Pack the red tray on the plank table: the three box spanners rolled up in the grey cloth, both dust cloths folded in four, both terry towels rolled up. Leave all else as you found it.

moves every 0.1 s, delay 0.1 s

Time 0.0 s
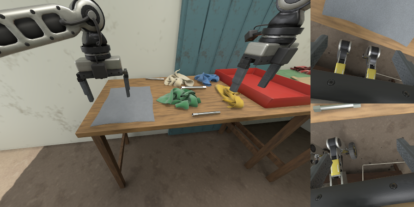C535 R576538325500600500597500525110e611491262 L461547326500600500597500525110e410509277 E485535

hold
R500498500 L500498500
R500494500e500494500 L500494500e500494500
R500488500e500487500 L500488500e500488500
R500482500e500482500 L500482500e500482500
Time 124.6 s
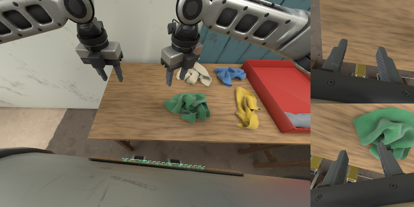C558 R518570319500600499586500550050e585527298 L460570321500600500600500492050e392523293 E505558

B495500454
B494500448
B494501442
L501500500 B493501437
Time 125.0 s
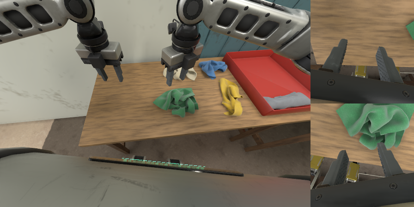C558 R519570319500600499586500550050e585527299 L460570321500600500600500492050e392523292 E505558

B493501433
R501500500 B492500429
B491500425
B491500422
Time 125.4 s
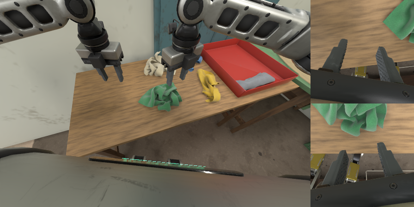C558 R519570319500600499586500550050e584527300 L460570322500600500600500492050e392523292 E505558

B491501419
B491501417
B491501415
B490501414
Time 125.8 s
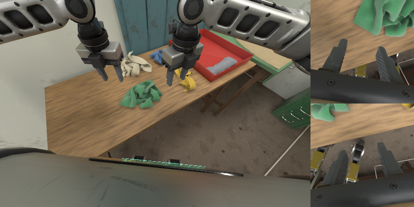C558 R519570319500600499586500550050e587527297 L460570322500600500600500492050e394523294 E505558

B490501414
B490501414
B491501414
B491500415
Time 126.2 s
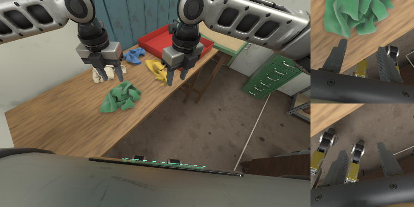C558 R519570319500600499586500550050e584527300 L460570322500600500600500492050e391523292 E505558

B491500418
B491501420
B491501423
B492501426
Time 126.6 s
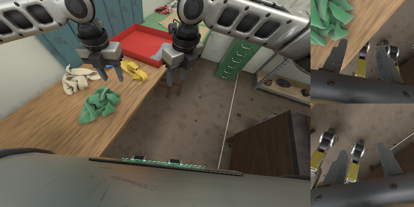C558 R519570319500600499586500550050e586527297 L460570322500600500600500492050e393523295 E505558

B492500430
B493500434
B493500439
B494501444
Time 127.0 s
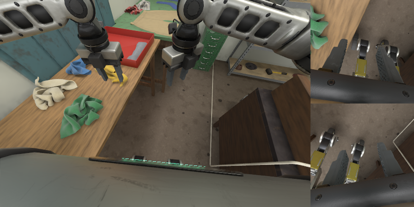C558 R519570319500600499586500550050e586527297 L460570322500600500600500492050e394523295 E505558

R499500500 B494501450
B495500456
B496500462
B497500468
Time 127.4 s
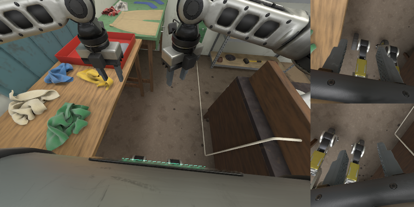C558 R519570319500600500586500550050e585527299 L460570322500600500600500492050e393523293 E505558

L499500500 B497500475
R499500500 B498500482
R499500500 B499500489
L499500500
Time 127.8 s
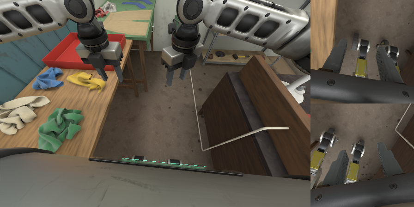C558 R518570319500600500586500550050e586527298 L460570322500600500600500492050e393523294 E505558

B504500499
B512500500
B521500500
B530500500
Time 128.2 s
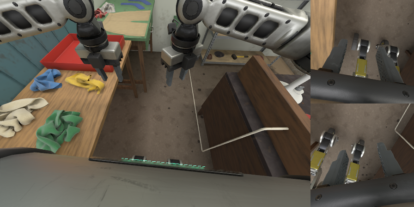C558 R518570319500600500586500550050e586527296 L460570322500600501600500492050e393523294 E505558

B539500500
B546500500
B553500500
B558500500
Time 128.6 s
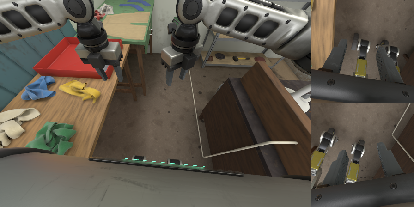C558 R518570319500600500586500550050e586527294 L460570322500600500600500492050e393523292 E505558

B563500500
B566500500
B569500500
B571500500
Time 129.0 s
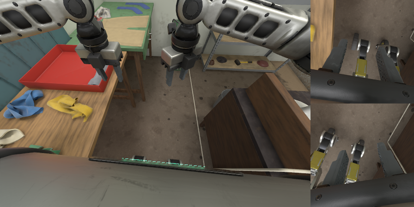C558 R518570319500600500586500550050e586527294 L460570322500600500600500492050e393523291 E505558

B572500500
B571500500
B569500501
B565500501
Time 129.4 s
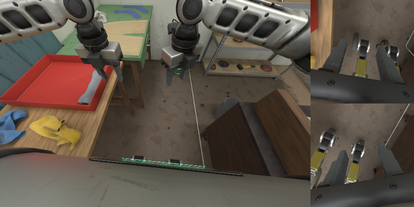C558 R518570319500600499586500550050e586527293 L460570321500600500600500492050e393523290 E505558

B561500500
B556500500
B551500500
B544500500
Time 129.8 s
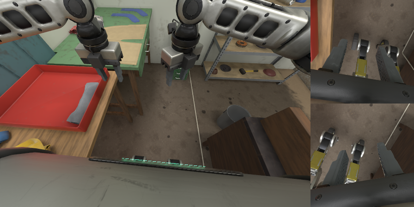C558 R518570319500600499586500550050e586527294 L460570321500600500600500492050e393523291 E505558

B536500500
B528500500
B519500500
B510500500
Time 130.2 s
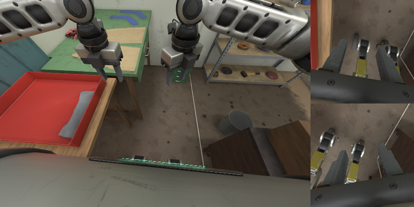C558 R518570319500600499586500550050e586527296 L460570321500600500600500492050e393523293 E505558

B503500502
B500500506
B501500513
B503500520
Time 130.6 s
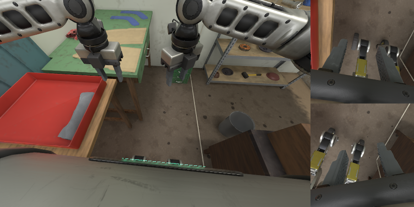C558 R518570319500600499586500550050e586527297 L460570322500600500600500492050e394523295 E505558

B504500527
R499500500 B504500534
B504500540
L499500500 B505500546
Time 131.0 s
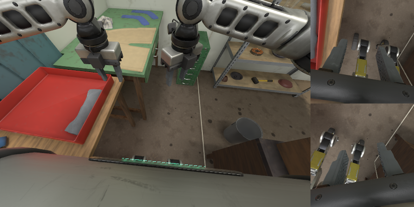C558 R518570319500600499586500550050e586527297 L460570321500600500600500492050e393523294 E505558

L499500500 B506500552
B507500558
B507501563
B508501568
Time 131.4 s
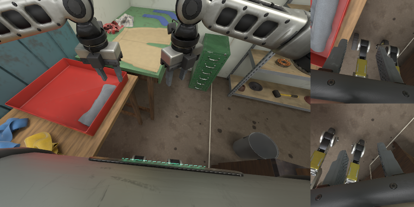C558 R518570319500600499586500550050e586527297 L459570321500600500600500492050e393523294 E505558

R499500500 B508501572
B508500575
B508500578
L499500499 B509501581
